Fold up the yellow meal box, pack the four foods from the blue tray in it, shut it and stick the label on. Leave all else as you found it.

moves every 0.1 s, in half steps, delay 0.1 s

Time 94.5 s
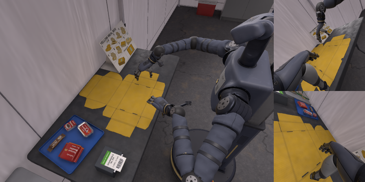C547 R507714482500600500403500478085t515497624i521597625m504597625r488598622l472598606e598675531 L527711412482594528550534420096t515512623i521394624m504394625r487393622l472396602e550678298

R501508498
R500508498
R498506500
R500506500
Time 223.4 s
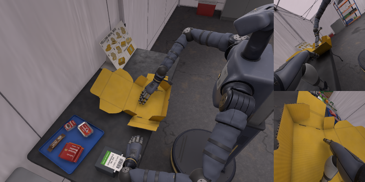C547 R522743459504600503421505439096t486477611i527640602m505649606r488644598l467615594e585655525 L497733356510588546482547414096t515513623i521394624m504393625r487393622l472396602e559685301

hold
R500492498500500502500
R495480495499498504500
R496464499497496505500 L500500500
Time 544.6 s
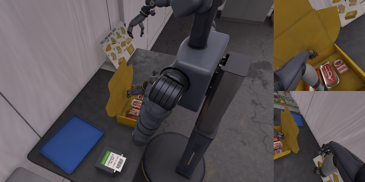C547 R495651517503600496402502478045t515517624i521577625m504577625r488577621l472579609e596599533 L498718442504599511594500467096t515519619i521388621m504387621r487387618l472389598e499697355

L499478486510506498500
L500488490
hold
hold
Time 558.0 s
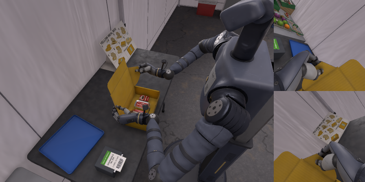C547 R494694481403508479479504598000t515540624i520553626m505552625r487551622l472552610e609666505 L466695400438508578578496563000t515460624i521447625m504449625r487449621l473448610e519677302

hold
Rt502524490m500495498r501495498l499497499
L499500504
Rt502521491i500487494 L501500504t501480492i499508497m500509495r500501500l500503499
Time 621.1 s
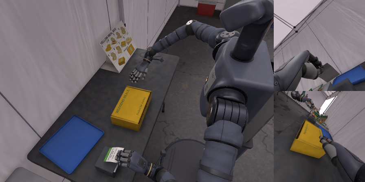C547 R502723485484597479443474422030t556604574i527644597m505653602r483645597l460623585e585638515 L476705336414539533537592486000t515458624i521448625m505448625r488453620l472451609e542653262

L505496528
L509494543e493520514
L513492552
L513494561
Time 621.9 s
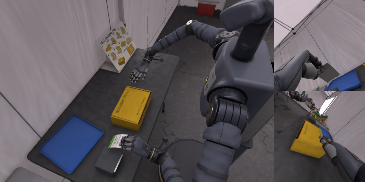C547 R502723485484597479443474422030t556604574i527644597m505653602r483645597l460623585e585637515 L480703356414539533536592486000t515458624i521448625m505448625r488453620l472451609e542665269

L513494567500498500500
L515496566e496544542
L514496565
L514498565
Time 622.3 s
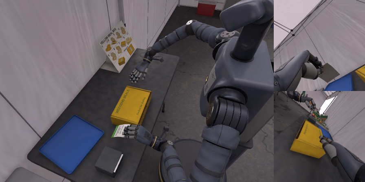C547 R502723485484597479443474422030t556604574i527644597m505653602r483645597l460623585e585638515 L483702370413538532536592487000t515458624i521448625m505448625r488453620l472451609e542675277

L513500567500500502500
L513500567
L513500567
L513500567e500532558
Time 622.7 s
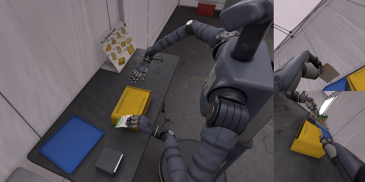C547 R502723485484597479443474422030t556604574i527644597m505653602r483645597l460623585e585638515 L486702385413537531535593487000t515458624i521448625m505448625r488453620l472451609e543684289

L513500567502498500500e499530560
L512500565
L512502565500500498500
L512502565t503483493i499510496m500505498
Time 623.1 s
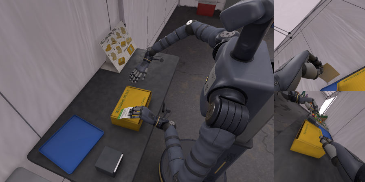C547 R502723485484597479443474422030t556604574i527644597m505653602r483645597l460623585e585637515 L489702399412537531535593488000t515458624i521448625m505448625r488453620l472451609e544691302

L514502563500500500500
L512502563
L512504565e500514564
L513504567e500512566
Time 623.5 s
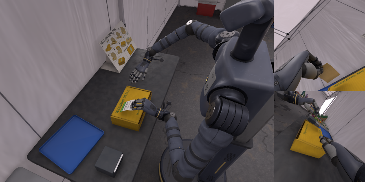C547 R502723485484597479443474422030t556604574i527644597m505653602r483645597l460623585e585637515 L492702414413538531536593488000t516458624i521448625m504448625r488453620l472451609e546696315

L513504567e504510567
L512508563500500500500e508506564
L510510557e507502560
L509508545e505500546
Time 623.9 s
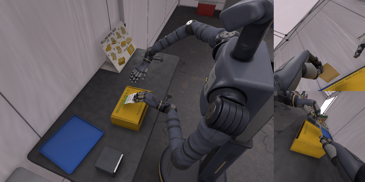C547 R502723485484597479443474422030t556604574i527644597m505653602r483645597l460623585e585637515 L494704428412538530535593488000t516458624i521448625m504448625r488453620l472451609e546698330

L508506531
L503504514500500498500
hold
L500500498
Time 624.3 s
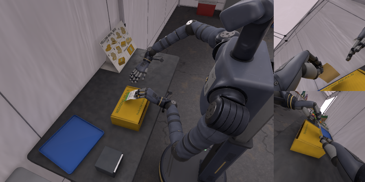C547 R502723485484597479443474422030t556604574i527644597m505653602r483645597l460623585e585637515 L496705436412538530536593488000t516458624i521448625m504448625r488453620l472451609e548698337

hold
hold
L498504500
L497508503
L495510503
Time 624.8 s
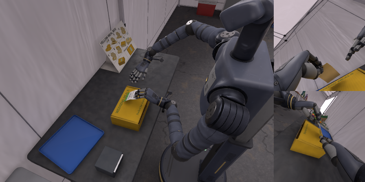C547 R502723485484597479443474422030t556604574i527644597m505653602r483645597l460623585e585637515 L496706436413538530536592488000t516458624i521448625m504448625r488453620l472451609e548698338

L496510501
L496510501
L496510501
L496510501
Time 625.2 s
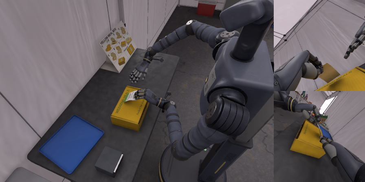C547 R502723485484597479443474422030t556604574i527644597m505653602r483645597l460623585e585637515 L495708436413538530536592488000t516458624i521448625m504448625r488453620l472451609e548698338

L496510501
L496510501
L498512500
L502512500
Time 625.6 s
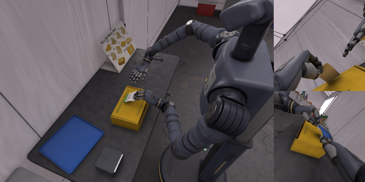C547 R502723485484597479443474422030t556604574i527644597m505653602r483645597l460623585e585637515 L494711436413538530536592488000t516458624i521448625m504448625r488453620l472451609e547698339

R499500496 L506510499
R498500492 L505508497500500498500
R495500489 L505506497
R495500487 L505506497500500498500
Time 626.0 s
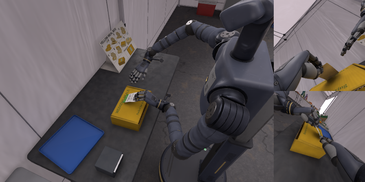C547 R502723484484597479443474422030t556604574i527644597m505653602r483645597l460623585e584638514 L495713436413539530537592488000t516458624i521448625m504448625r488453620l472451609e548698339

R497502488 L504506499500500498500
R497502488 L504506499500500498500
R497502488 L504506499500500498500
R495500489 L504506499t502484494
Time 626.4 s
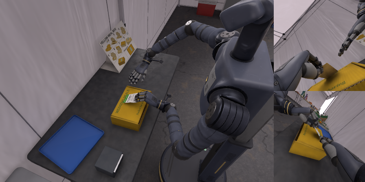C547 R501723482484597479443474422030t556604574i527644597m505653602r483645597l460623585e583638514 L496714436413540530538592487000t516458624i521448625m504448625r488453620l472451609e549698339

R495500489 L502504500500500498500
R497502488 L502504500
R498502490 L502504500
R498502490 L502504500500500498500
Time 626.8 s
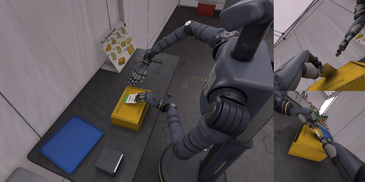C547 R500724479484597479443474422030t556604574i527644597m505653602r483645597l460623585e582638514 L496715436414541530539591487000t516458624i521448625m504448626r488453620l472451609e550699339

R498502490 L502504500
R499502488 L501504498
R499502488 L501504498
R498502490 L502504500498500499500
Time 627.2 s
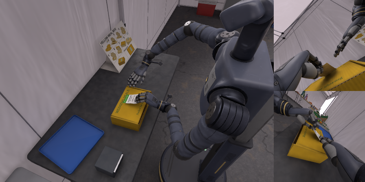C547 R499724477484597479443474422030t556604574i527644597m505653602r483645597l460623585e581638513 L497716435414542530540591487000t516458624i521448625m504448626r488453620l472451609e550699339

R498502490 L502504500
R498502490 L502504500
R498502490 L502504500500500498500
R497502488 L502504500
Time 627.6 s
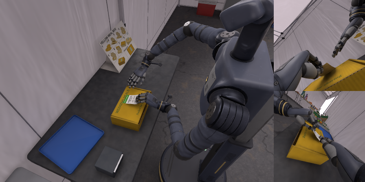C547 R499725475484597479443474422030t556604574i527644597m505653602r483645597l460623585e581639513 L497717435415543529541590486000t516458624i521448625m504448626r488453620l472451609e551699339

R497502488 L502504500
R497502488 L504504499
R497502488 L504504499500500498500e496500499
R498500490e491494498 L501504498
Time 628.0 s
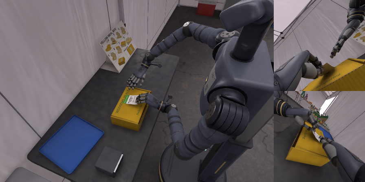C547 R498725473484597479443474422030t556604574i527644597m505653602r483645597l460623585e580639513 L498718435415544529541590486000t516458624i521448625m504448626r488453620l472451609e551699339

R498500490 L500504498
R497502488 L502504500500500498500
R497504488 L502504500
R496502491
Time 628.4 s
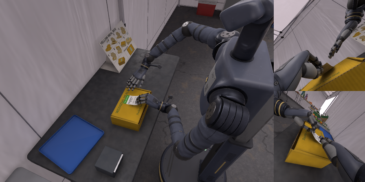C547 R497726470484597479443474422030t556604574i527644597m505653602r483645597l460623585e578638512 L498719435416545529542589485000t516458624i521448625m504448626r488453620l472451609e551699339

R496502491 L500504500500500498500
R497504488 L500504500
R497504488 L502504500
R498504490 L502504500
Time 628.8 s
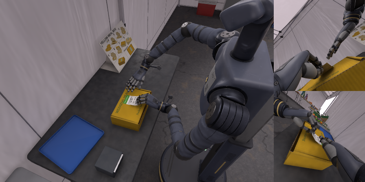C547 R497726468484597479443474422030t556604574i527644597m505653602r483645597l460623585e577639511 L498720435416546529543589485000t516458624i521448625m504448626r488453620l472451609e551699339

R498504490 L502504500500500498500
R497504488
R497504488 L500502498
R500504490 L500504498500500498500
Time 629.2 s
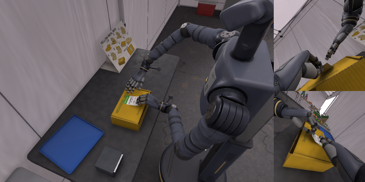C547 R496727466484597479443474422030t556604574i527644597m505653602r483645597l460623585e576640511 L498721435416547529544589485000t516458624i521448625m504448626r488453620l472451609e551699339

R500504490
R498504490 L500504500
R498504490 L500504500500500498500
R498506490
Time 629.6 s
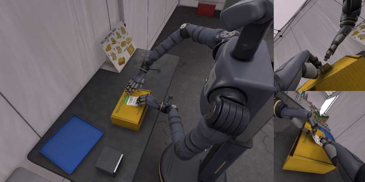C547 R496728464484597479443474422030t556604574i527644597m505653602r483645597l460623585e575641510 L498721435417547529545588485000t516458624i521448625m504448626r488452621l472451609e551699339

R498506490 L500502500500500498500
R498506492
R498506492 L500500500500500498500t501485494m500506497
R498508492
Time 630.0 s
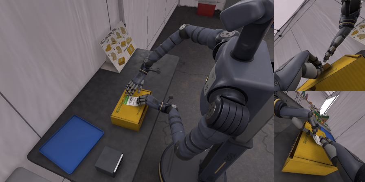C547 R495730462484597479443474422030t556604574i527644597m505653602r483645597l460623585e574642509 L499722435417549528546587484000t516458624i521448625m504449625r488452621l472451609e552699339

R499510494
R501508498
hold
R500500500 Lm500504498r500502499
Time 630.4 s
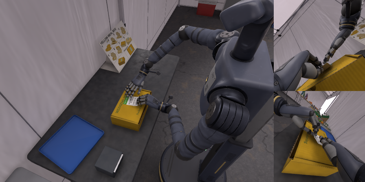C547 R495731461484597479443474422030t556604574i527644597m505653602r483645597l460623585e573643509 L499722435418549528546587484000t516458624i521448625m504449625r488452621l472451609e552699339

hold
hold
R500502498
R501508496
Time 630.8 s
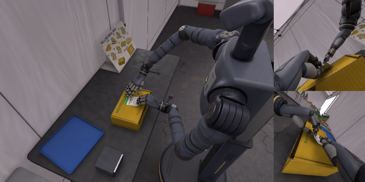C547 R495731461484597479443474422030t556604574i527644597m505653602r483645597l460623585e573643509 L499722435418549528546587484000t516458624i521448625m503449625r487452621l472451609e552699339

R501510496
R500512498
R500512498
R501510498
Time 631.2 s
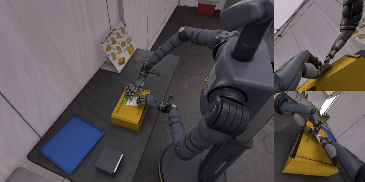C547 R495734460484597479443474422030t556604574i527644597m505653602r483645597l460623585e573645508 L499722435417549528546587484000t516458624i521448625m503449625r487452621l472451609e552699339

R500508500
R500506500
R500506500 Lt500485494r501503499
hold
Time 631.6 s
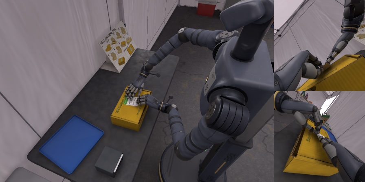C547 R495736460484597479443474422030t556604574i527644597m505653602r483645597l460623585e573646507 L499722435417549528546587484000t516458624i521448625m503449625r488452621l472451609e552699339

R500504500
R500504500
R500506500
R500506500m500501499
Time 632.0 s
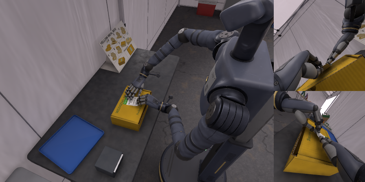C547 R495736460484596479443474422030t556604574i527644597m505654602r483645597l460623585e573647507 L499722435417549528546587484000t515458624i521448625m503449625r488453621l472451609e552699339

R500506500m499501499
Ri500500499m499501499
R500504498m499499501r500501500
R500506498i500499501
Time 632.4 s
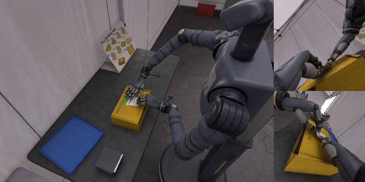C547 R495737460484596479443473422031t556604574i527644596m504656599r483645597l460623585e573648507 L499722435417549528546587484000t515458624i521448625m503448625r488453621l472451609e552699339

Rr500499502
Rm500499501r500499501
Rm500498502r500498502
R500504500i501498502m500497502
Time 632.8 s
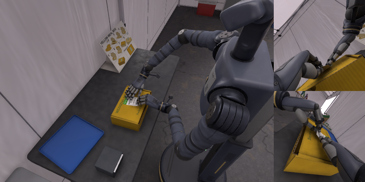C547 R495738460484596478443473423031t556604574i526644596m504656599r483646596l460623585e573648506 L499722435417549528546587484000t515459624i521448625m503448625r488453621l472451609e552699339

Rm500496504r499498502
Ri501498502m500496504
R500506502i500498502
R500508502i500498503m500496504
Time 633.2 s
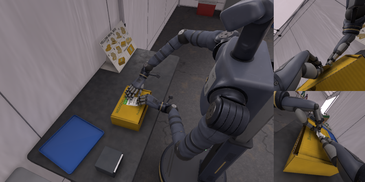C547 R495738460484596478443473423030t556604574i527644596m504654600r482645597l460623585e573648506 L499722435417549528546587484000t515459624i521448625m503448625r488453621l472451609e552699339

hold
R502508501
Rm500495506
Ri500498502
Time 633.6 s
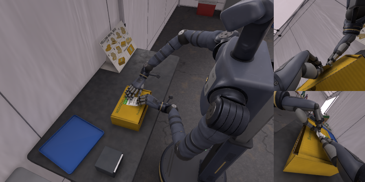C547 R495738460483596478443472423030t556604574i527644596m504654600r482645597l460623585e573649506 L499722435417549528546587484000t515459624i521448625m503448625r488453621l472451609e552699339

R500508502m500494507
Rm500496505
hold
R502508501
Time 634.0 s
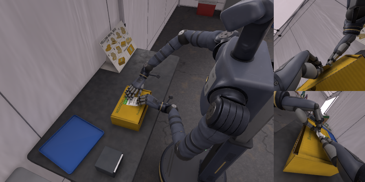C547 R495738460483596478443472423030t556604574i527644596m505654601r482645597l460623585e573649506 L499722435417549528546587484000t515459624i521448625m503448625r488453621l472451609e552699339

Ri500498503 Lt500492497i500505498m500503499r500502499
Lt500499500i500501500m500501500r500501500
R500510502i500497503m500495506r500498502 Lt500501500i500499500m500499500r500498500l500498500
Ri500496504 Lt500502500i500497500m500497500r500497500l500497500
